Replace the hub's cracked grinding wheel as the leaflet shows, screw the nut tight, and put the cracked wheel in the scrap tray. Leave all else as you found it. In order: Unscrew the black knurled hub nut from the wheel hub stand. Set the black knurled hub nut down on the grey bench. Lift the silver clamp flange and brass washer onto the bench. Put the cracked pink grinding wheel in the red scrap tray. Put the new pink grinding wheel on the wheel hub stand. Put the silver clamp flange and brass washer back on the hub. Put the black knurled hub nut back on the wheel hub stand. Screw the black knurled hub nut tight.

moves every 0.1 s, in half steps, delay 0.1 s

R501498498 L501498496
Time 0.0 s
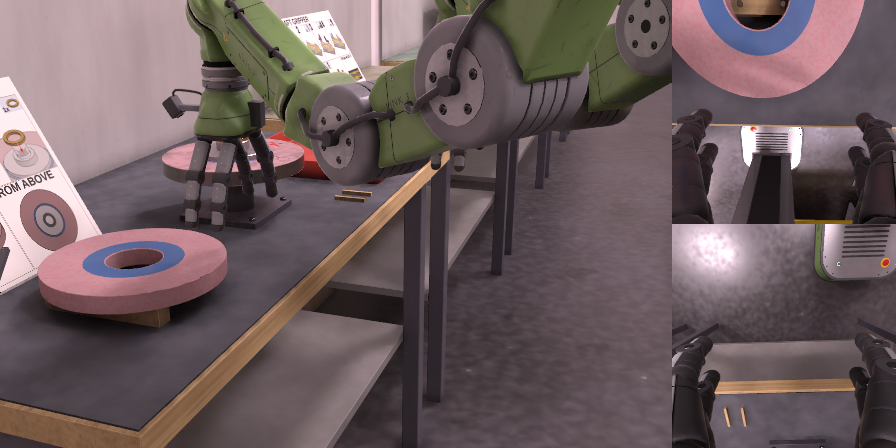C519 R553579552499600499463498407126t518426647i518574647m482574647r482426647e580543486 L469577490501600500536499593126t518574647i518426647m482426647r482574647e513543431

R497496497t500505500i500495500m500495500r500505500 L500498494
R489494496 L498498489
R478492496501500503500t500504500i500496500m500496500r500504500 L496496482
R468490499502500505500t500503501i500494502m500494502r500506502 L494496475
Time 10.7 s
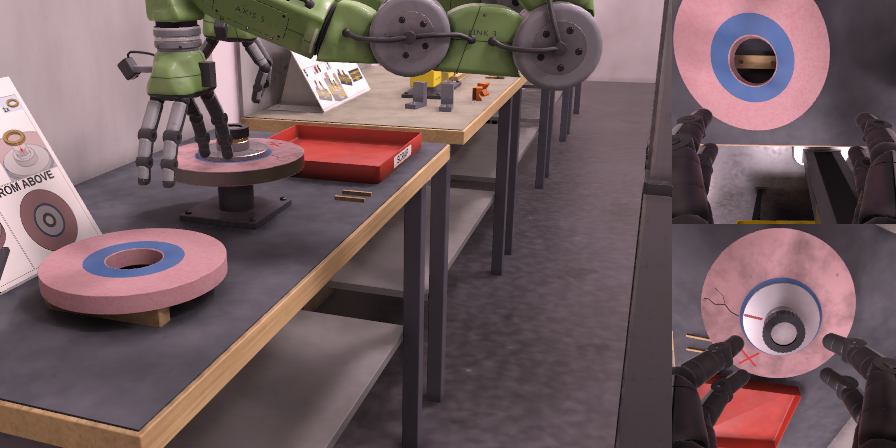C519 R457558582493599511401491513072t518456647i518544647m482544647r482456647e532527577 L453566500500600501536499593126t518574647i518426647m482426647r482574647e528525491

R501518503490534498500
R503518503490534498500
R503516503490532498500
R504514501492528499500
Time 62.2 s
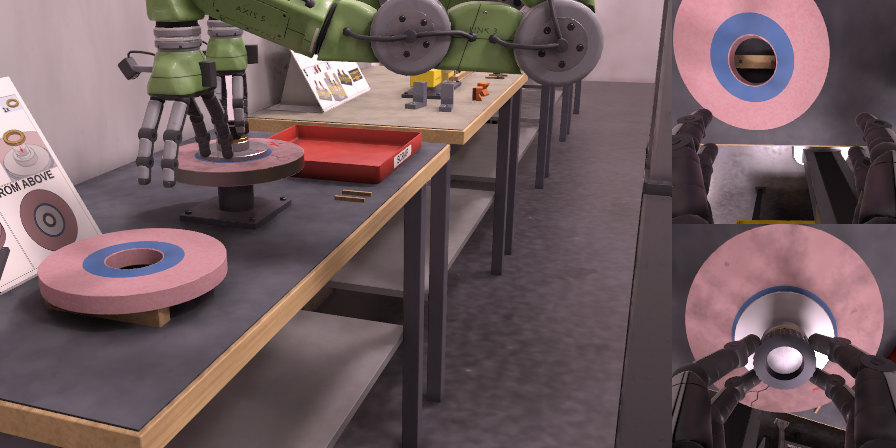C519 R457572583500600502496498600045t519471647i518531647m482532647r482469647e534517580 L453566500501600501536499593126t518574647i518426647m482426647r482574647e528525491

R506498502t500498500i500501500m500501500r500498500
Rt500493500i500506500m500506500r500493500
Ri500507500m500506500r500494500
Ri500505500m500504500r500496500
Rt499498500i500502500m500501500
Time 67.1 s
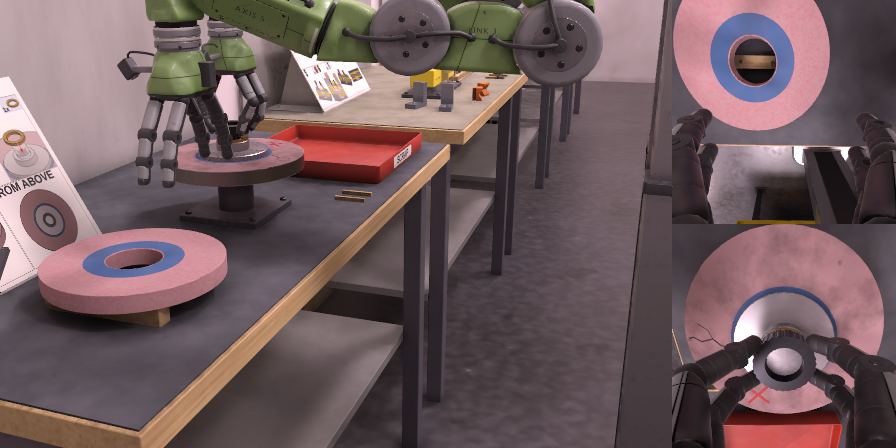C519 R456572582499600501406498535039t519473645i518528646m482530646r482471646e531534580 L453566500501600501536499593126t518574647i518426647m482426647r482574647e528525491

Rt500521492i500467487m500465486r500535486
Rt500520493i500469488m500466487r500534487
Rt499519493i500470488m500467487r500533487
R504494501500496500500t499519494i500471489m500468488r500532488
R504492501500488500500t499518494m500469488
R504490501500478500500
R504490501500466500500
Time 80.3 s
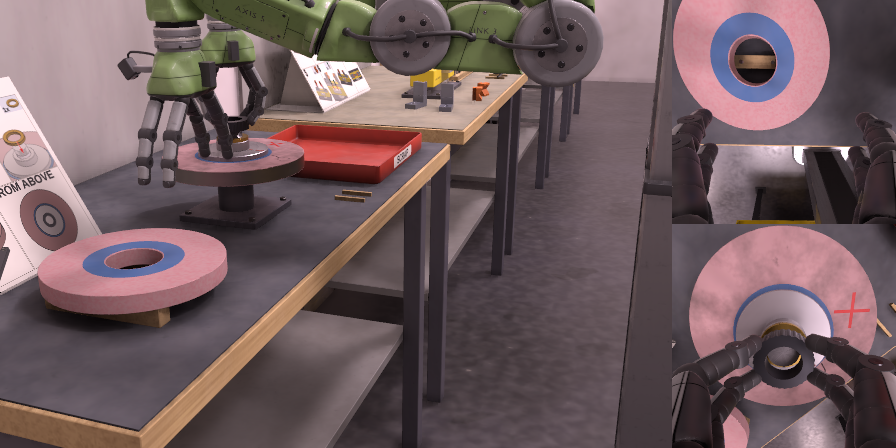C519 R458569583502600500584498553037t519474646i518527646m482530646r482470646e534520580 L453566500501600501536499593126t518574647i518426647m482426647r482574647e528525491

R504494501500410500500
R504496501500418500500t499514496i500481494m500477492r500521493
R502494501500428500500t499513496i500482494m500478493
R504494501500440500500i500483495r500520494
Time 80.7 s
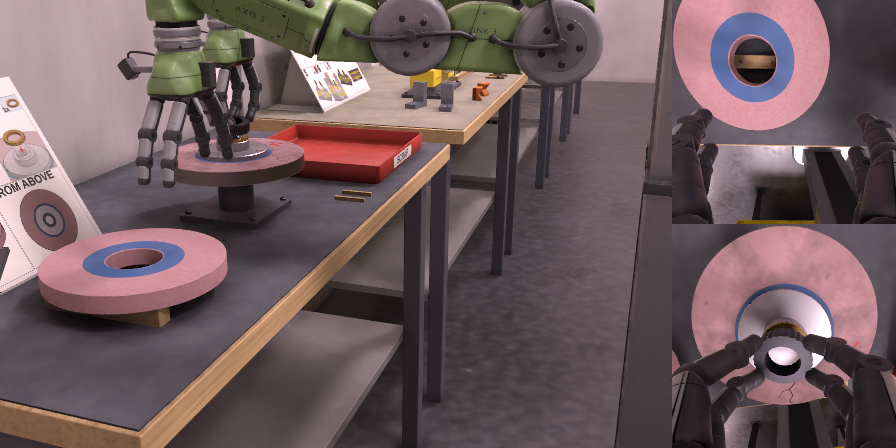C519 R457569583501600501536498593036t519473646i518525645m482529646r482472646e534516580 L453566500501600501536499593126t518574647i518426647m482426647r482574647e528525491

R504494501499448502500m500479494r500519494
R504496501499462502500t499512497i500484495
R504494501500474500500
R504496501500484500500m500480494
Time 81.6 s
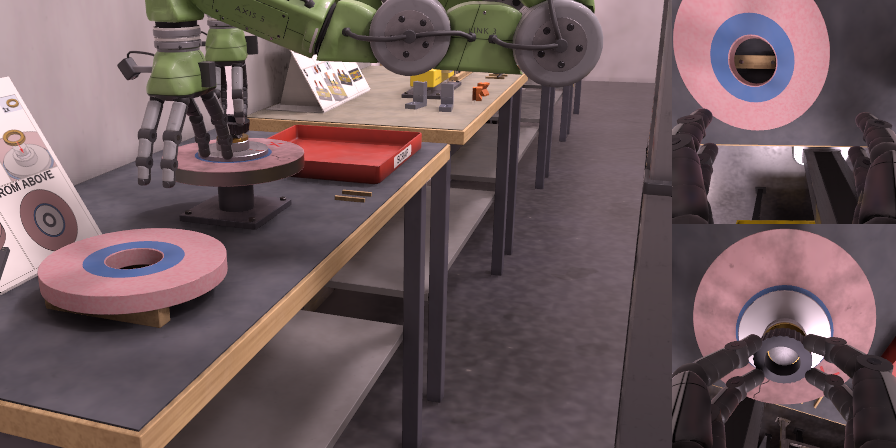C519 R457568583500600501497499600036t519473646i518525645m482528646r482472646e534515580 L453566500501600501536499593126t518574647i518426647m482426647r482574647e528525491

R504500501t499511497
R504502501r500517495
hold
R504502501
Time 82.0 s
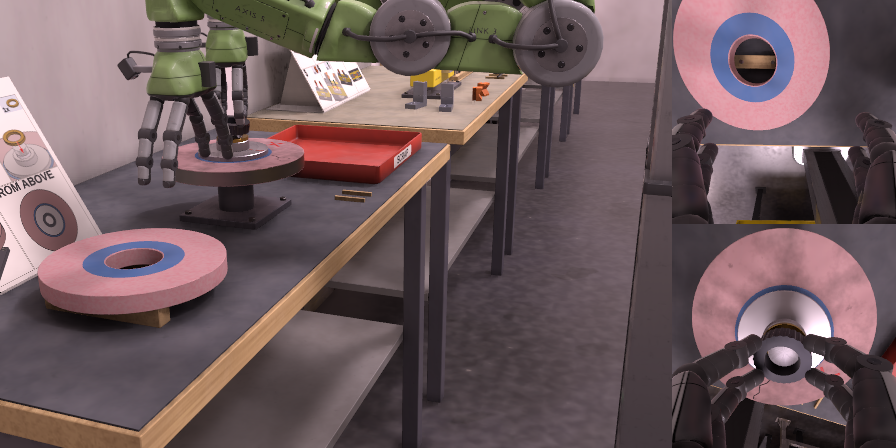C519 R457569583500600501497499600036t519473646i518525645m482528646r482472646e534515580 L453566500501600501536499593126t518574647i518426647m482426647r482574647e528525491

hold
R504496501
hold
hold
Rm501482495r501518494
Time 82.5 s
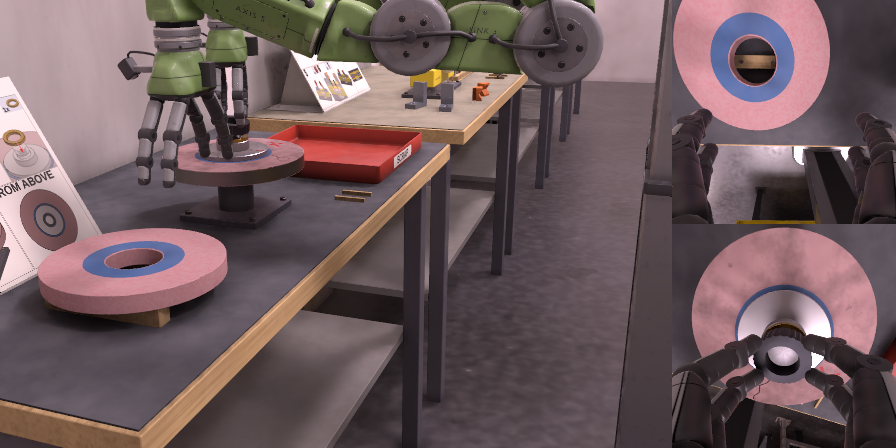C519 R457569583500600501497499600036t519473646i518525645m482528646r482472647e534515581 L453566500501600501536499593126t518574647i518426647m482426647r482574647e528525491

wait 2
R504498499t499510497i501488497m501483495r501517495
Rt500505499i500494499m500492498r500508498
Rt500499500i500501500m500501500r500499500
hold
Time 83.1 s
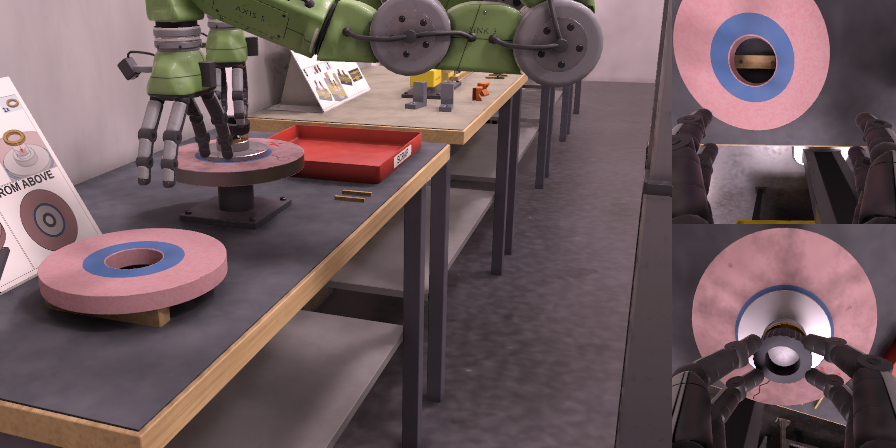C519 R457569583500600501497499600037t519473646i518526646m482529646r482471647e535515580 L453566500501600501536499593126t518574647i518426647m482426647r482574647e528525491

Rt500498500i500502500m500502500r500498500
Rt500498500i500502500m500502500r500497500
R504500501t500496500i500504500m500504500r500496500
Rt499493500i500508500m500505500r500494500
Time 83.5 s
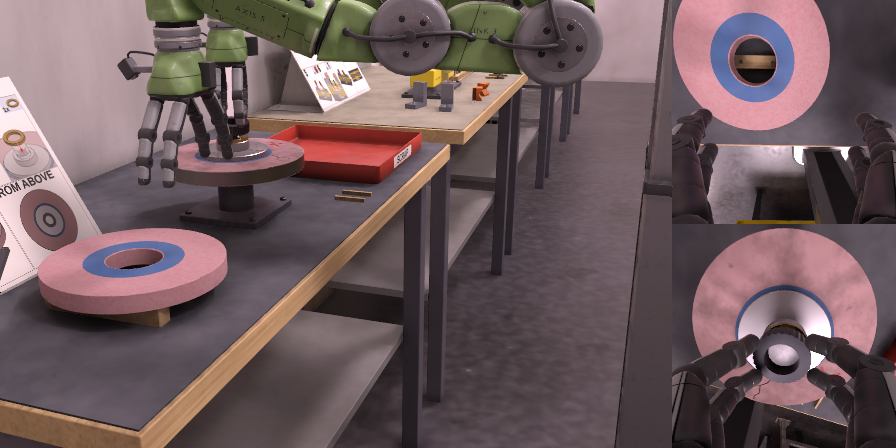C519 R457569583500600501497499600042t519470646i518528646m482531646r482469647e535515580 L453566500501600501536499593126t518574647i518426647m482426647r482574647e528525491

hold
Rm500503500
Ri500503501
Rm500501501
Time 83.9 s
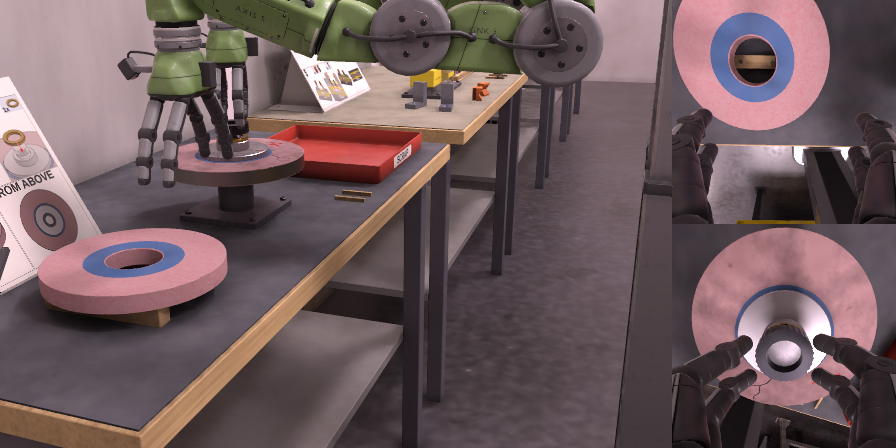C519 R457569583500600501497499600057t518464646i518537647m482536647r482464647e535515580 L453566500501600501536499593126t518574647i518426647m482426647r482574647e528525491

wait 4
R502500501
R501500503
hold
hold
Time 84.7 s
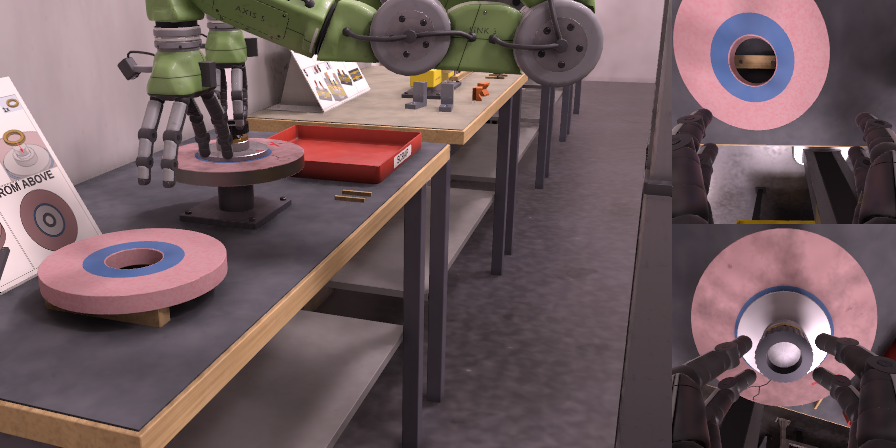C519 R457569584500600501497499600057t518464646i518537647m482536647r482464647e534515581 L453566500501600501536499593126t518574647i518426647m482426647r482574647e528525491

R504502499
R504506499
R504510501
R504510501
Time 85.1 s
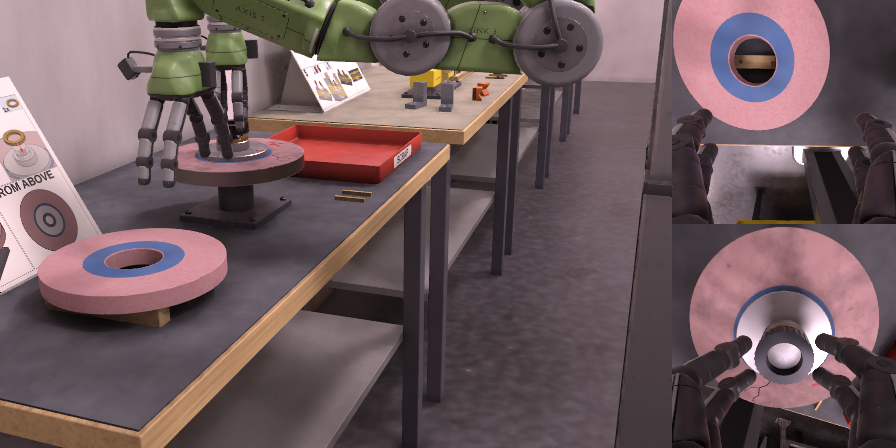C519 R457570583500600501497499600057t518464646i518537647m482536647r482464647e534516581 L453566500501600501536499593126t518574647i518426647m482426647r482574647e528525491

R504508501
R504506501
hold
hold
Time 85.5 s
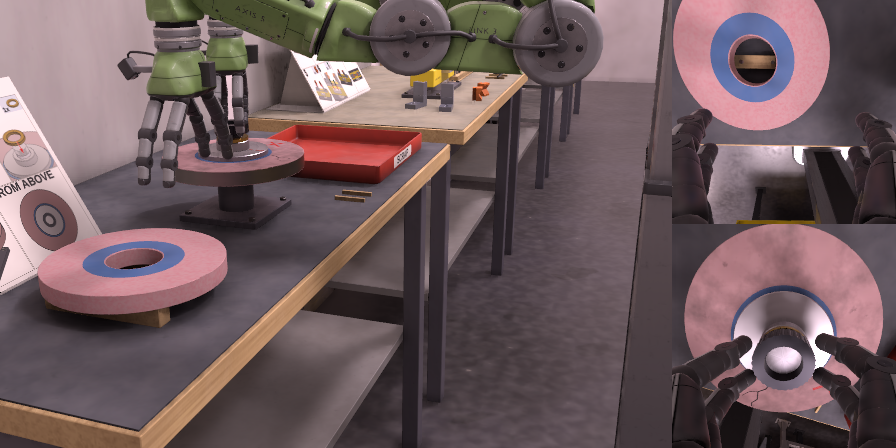C519 R457572584500600501497499600057t518464646i518537647m482536647r482464647e535517581 L453566500501600501536499593126t518574647i518426647m482426647r482574647e528525491

Rt500502501i500497500m500497500r500503500
Rt500508501i500491500m500491500r500508500
Rt500503500i500495499m500495499r500504499
Rt500514497i500480495m500480495r500520495
Rt500501500i500499500m500499500r500501500
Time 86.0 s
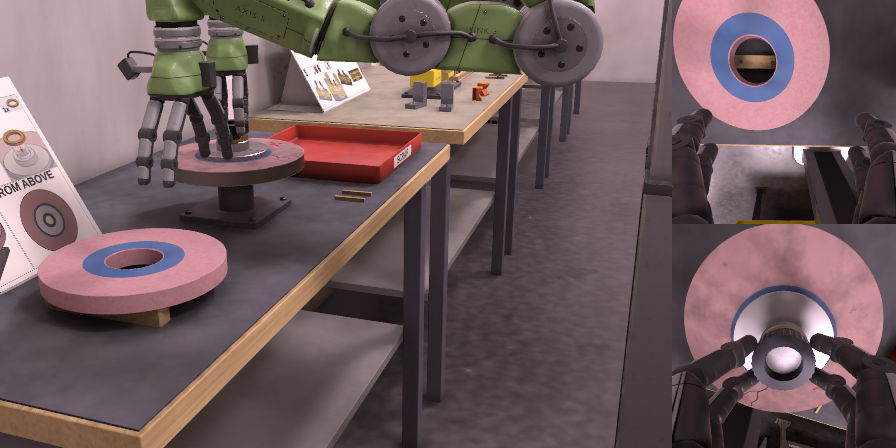C519 R457572583500600501497499600047t518468647i518531647m482531647r482468647e535517581 L453566500501600501536499593126t518574647i518426647m482426647r482574647e528525491

Rt500513497i500484496m500483496r500517496
Rt500524492i500467488m500466487r500533488
Rt500533486i500456479m500455478r500544479
Rt500531487i500458480m500457479r500542480
Rt499529489i500460482m500460481r500540482
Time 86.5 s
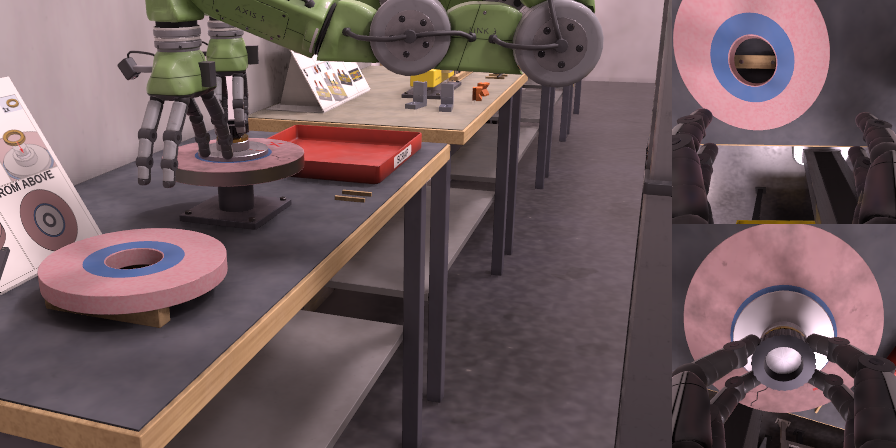C519 R457572584500600502497498600040t519472646i518528646m482528646r482471646e535517581 L453566500501600501536499593126t518574647i518426647m482426647r482574647e528525491

Rt499527489i500462483m500461482r500538483
Rt499526490i500463484m500463483r500537484
Ri500464485m500463484r500536485
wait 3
R502496501t499525491m500464484r500535485
hold
hold
R502494501500498500500
R502492501500492500500
R502490501500488500500
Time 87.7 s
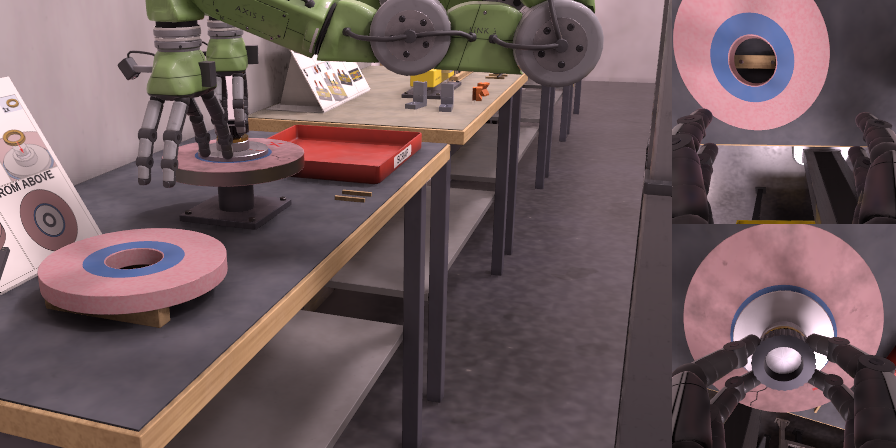C519 R457572583501600502495498600040t519472646i518528646m482528646r482471646e534516581 L453566501501600501536499593126t518574647i518426647m482426647r482574647e528525491

R502486501499486502500
R502484501499486502500
R504490501500486500500
R504490501500490500500
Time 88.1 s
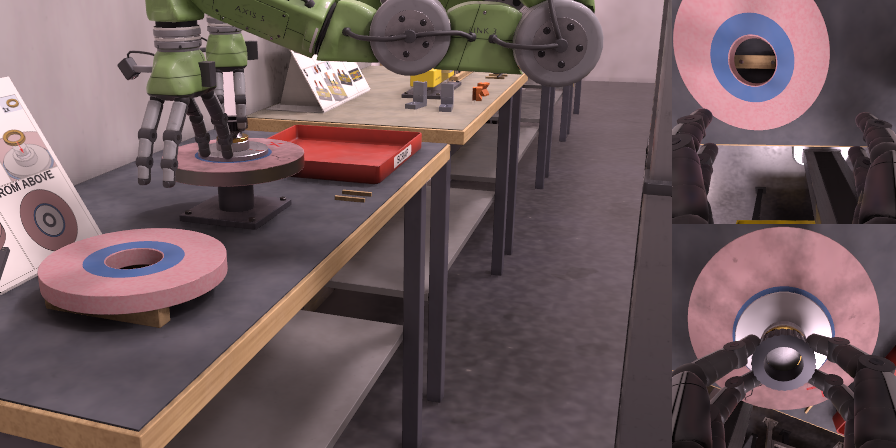C519 R456570583500600502484498599041t519472646i518528646m482528646r482471646e534515581 L453566500500600501536499593126t518574647i518426647m482426647r482574647e528525491

R504488501
R504486501
R504486499
R504484499
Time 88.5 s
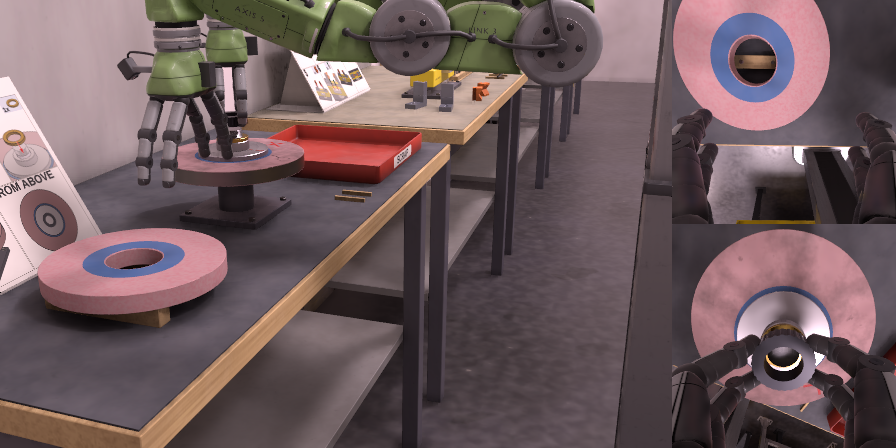C519 R456568583500600501483499598041t519472646i518528646m482528646r482471646e534514581 L453566500501600501536499593126t518574647i518426647m482426647r482574647e528525491

R504486499
R504488501
hold
hold
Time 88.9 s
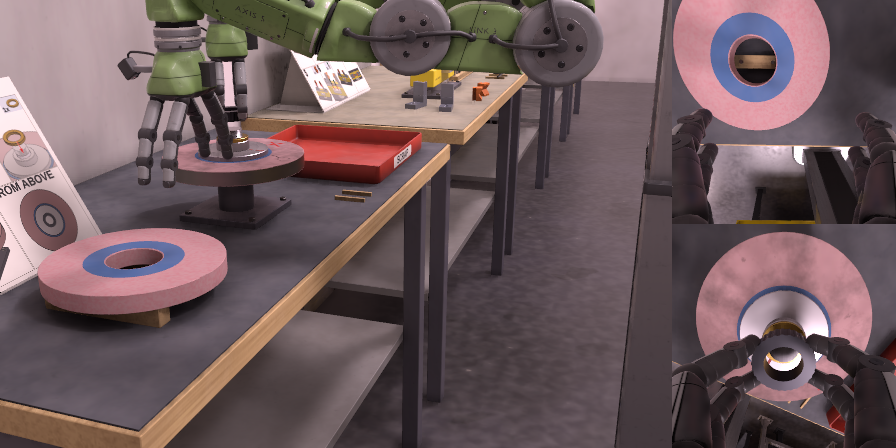C519 R457566583500600501483499598041t519472646i518528646m482528646r482471646e534513581 L453566500501600501536499593126t518574647i518426647m482426647r482574647e528525491

hold
hold
R506496500500510500500
R509494499500520500500
R513494498500528500500
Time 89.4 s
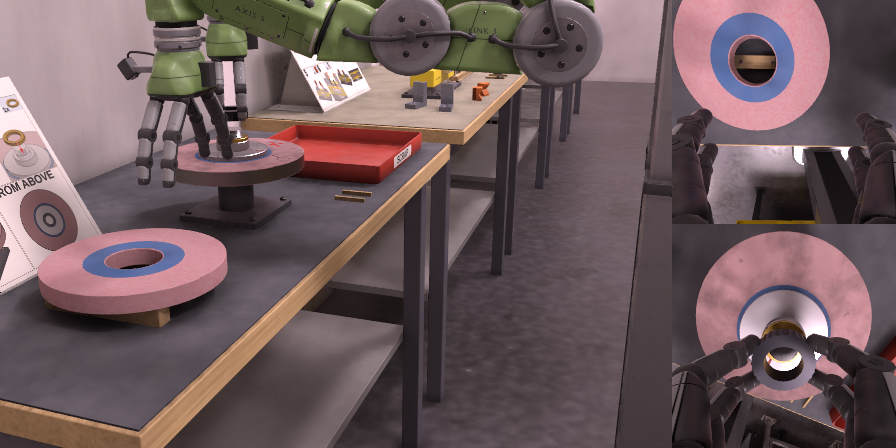C519 R457566583500600502488498599041t519472646i518528646m482528646r482471646e534513581 L453566500501600501536499593126t518574647i518426647m482426647r482574647e528525491

R518494498500536500500
R520494497500538500500
R523494496500538500500
R527492497500538500500
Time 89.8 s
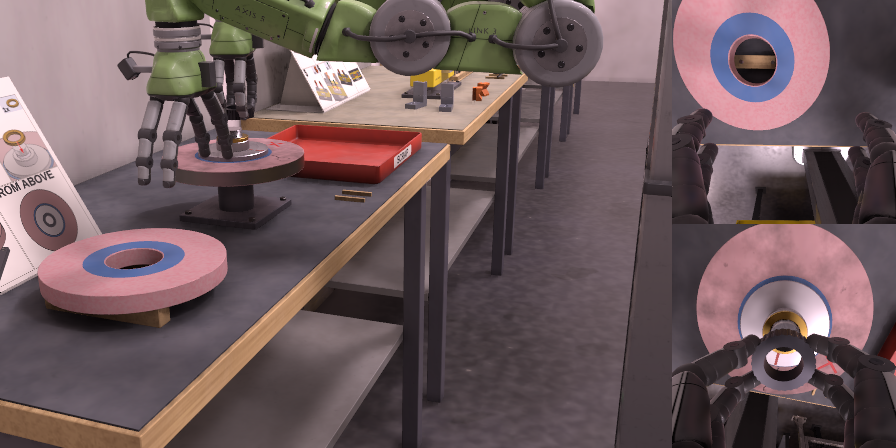C519 R460565583500600501514499599041t519472646i518528646m482528646r482471646e537515580 L453566500501600501536499593126t518574647i518426647m482426647r482574647e528525491

R529492496500538500500
R531492496500538500500i501465485m501464484r501535485
R532494494501540498500
R532494494501540498500i501464485m501464484r501535485
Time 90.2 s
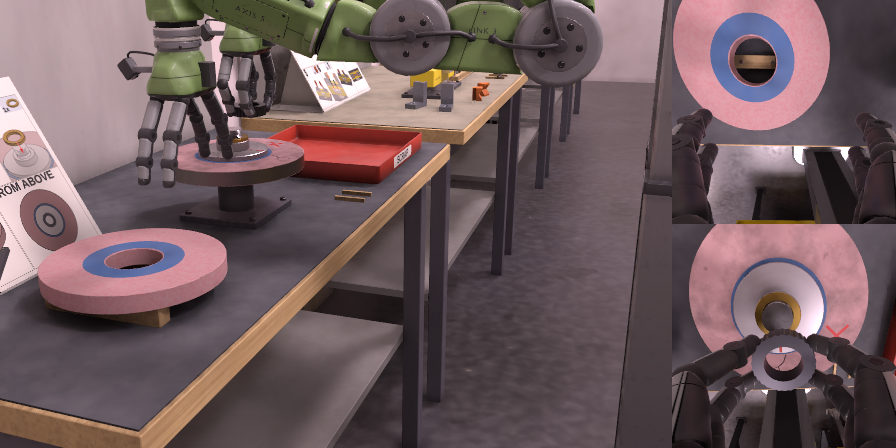C519 R466564582500600501542499591041t519472646i518528646m482528646r482472646e542519580 L453566500501600501536499593126t518574647i518426647m482426647r482574647e528525491

R532494494500538500500i501464485m501464484r501535485
R532496494498538499500i501464485m501464484r501535485
R532498494499538497500i501464485m501464484r501535485
R529498496501538498500i501464485m501464484r501535485e518502498
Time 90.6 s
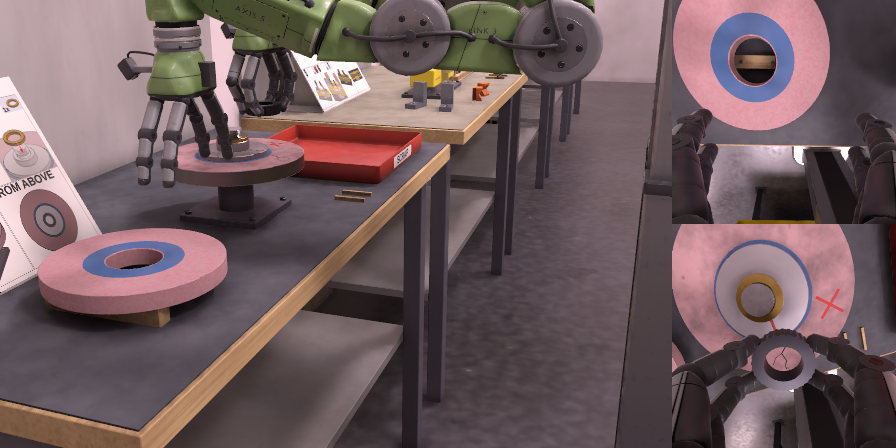C519 R474564580501600501569499572041t519472646i518528646m482528646r482471646e548522579 L453566500501600501536499593126t518574647i518426647m482426647r482574647e528525491

R529498496500538500500i501464485m501464484r501535485
R532500494500538500500i501464485m501464484r501535485
R532502494501538498500i501464485m501464484r501535485
R530500494501538498500i501464485m501464484r501535485
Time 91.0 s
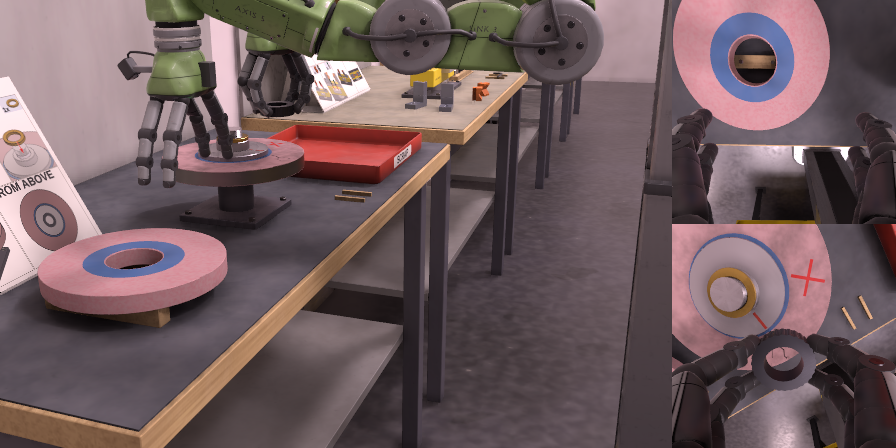C519 R480564579501600501587499549041t519472646i518528646m482528646r482471646e553525578 L453566500501600501536499593126t518574647i518426647m482426647r482574647e528525491

R530500494500538500500i501464485m501464484r501535485
R532498494500538500500i502464485m502464484r502535485
R532498494498538499500i502464485m502464484r502535485
R529500496498538499500i502464485m502464484r502535485
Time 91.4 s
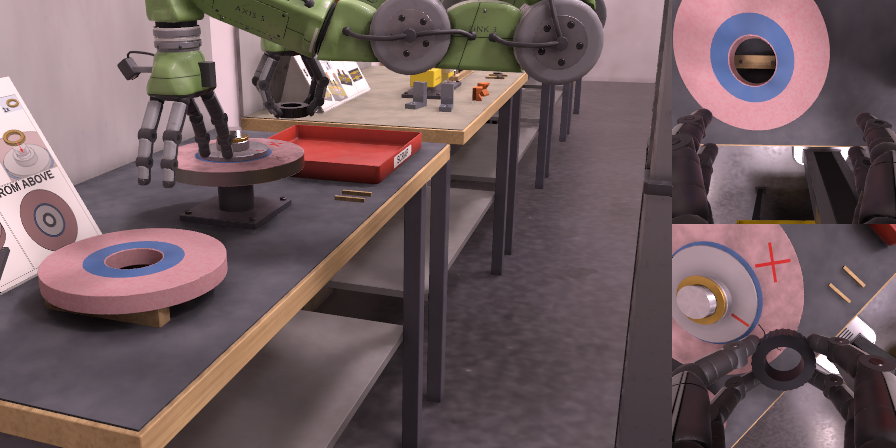C519 R486564578501600500598499522041t519472646i518528646m482528646r482472646e559527578 L453566500501600501536499593126t518574647i518426647m482426647r482574647e528525491

R529500496501540498500i502464485m502464484r502535485
R532500494501538498500i502464485m502464484r502535485
R530502494500538500500i502464485m502464484r502535485
R530504494500538500500i502464485m502464484r502535485
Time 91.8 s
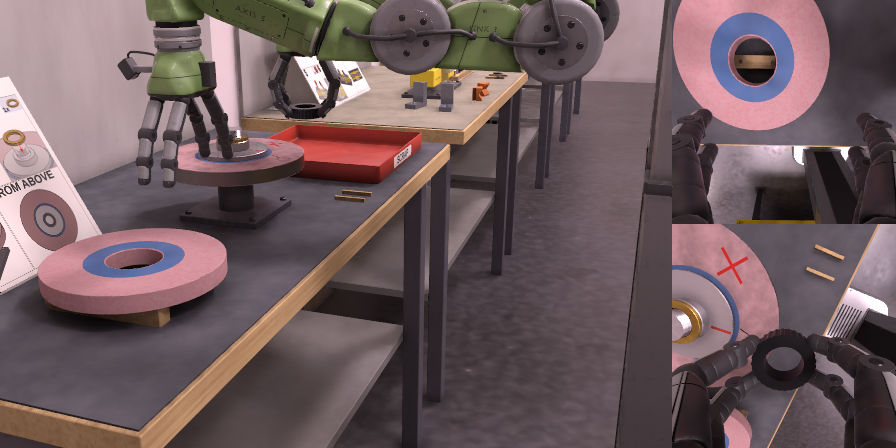C519 R492565576501600500600499492041t519472646i518528646m482528646r482472646e564530578 L453566501501600501536499593126t518574647i518426647m482426647r482574647e528525491

R530502494501538498500i502464485m502464484r502535485
R530506494499538497500i502464485m502464484r502535485
R529508496498538499500i502464485m502464484r502535485
R527510497500538500500i502464485m502464484r502535485
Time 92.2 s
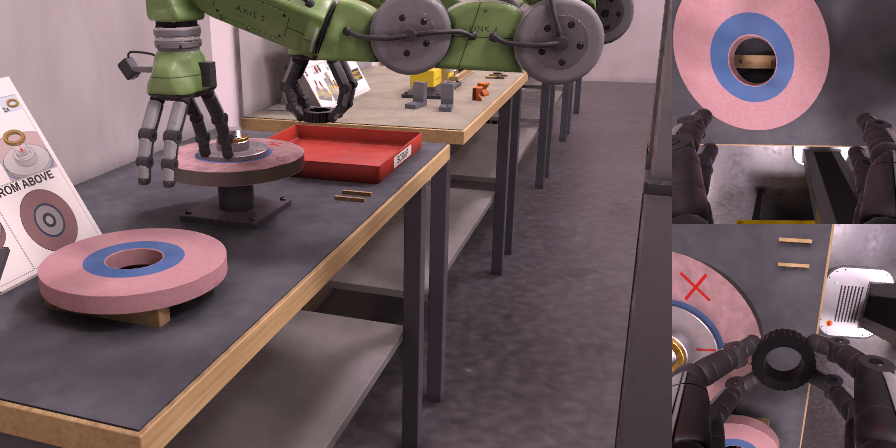C519 R499566575501600499593499464041t519472646i518528646m482528646r482472646e570531577 L453566500501600501536499593126t518574647i518426647m482426647r482574647e528525491

R525512496500538500500i502464485m502464484r502535485
R523516496501538498500i502464485m502464484r502535485
R520520497501538498500i502464485m502464484r502535485
R518522498500538500500i502464485m502464484r502535485
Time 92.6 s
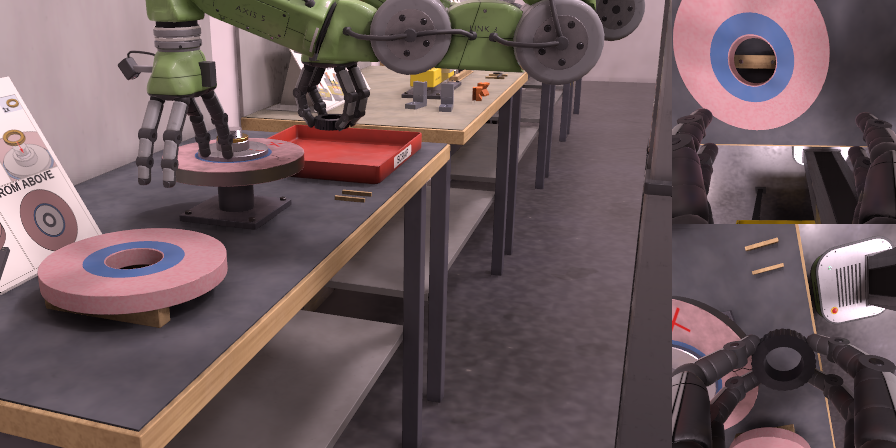C519 R503570574501600499579498439041t519472646i518528646m482528646r482472646e574534577 L453566501501600501536499593126t518574647i518426647m482426647r482574647e528525491

R516522497500538500500i502464485m502464484r502535485
R513524498500538500500i502464485m502464484r502535485e511518500
R511526500500538500500i502464485m502464484r502535485e511514500
R507528498500538500500i502464485m502464484r502535485e510510502
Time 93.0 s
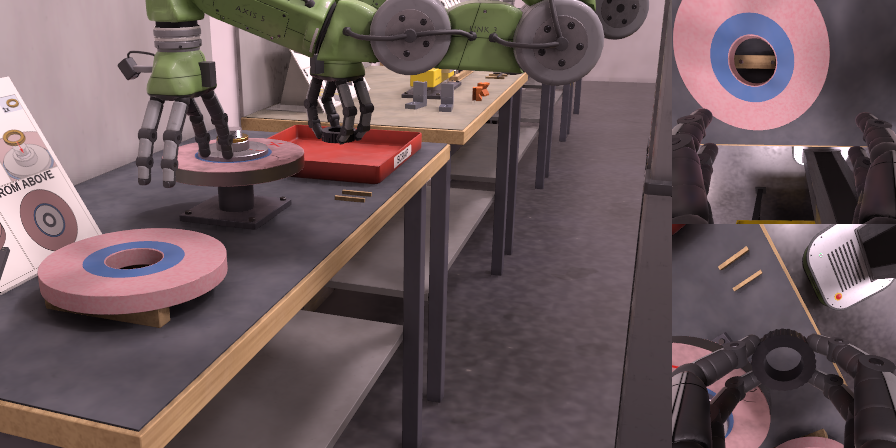C519 R505575573501600499561499421041t519472646i518528646m482528646r482472646e576538577 L453566501501600501537499593126t518574647i518426647m482426647r482574647e528525491

R504528499500538500500i502464485m502464484r502535485e508508501
R502526501500538500500i502464485m502464484r502535485e508508503
R502526501500540500500i502464485m502464484r502535485e506508502
R502526501500540500500i502464485m502464484r502535485
